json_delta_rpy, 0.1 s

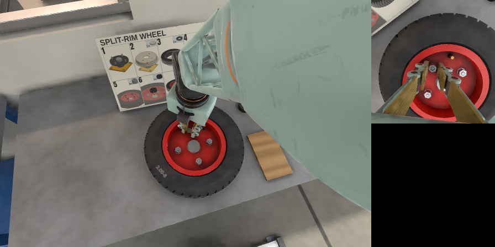R 687 -213 895, 0 0 -100, -85 -52 0, 27. Base. Camera 450 -39 1575, 35 -23 -91, -52 -85 1

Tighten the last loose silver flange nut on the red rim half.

{"arm": {"position": {"x": 0.7, "y": 0.4, "z": 0.2}, "rotation": {"roll": 0.0, "pitch": -0.1, "yaw": 8.8}}}
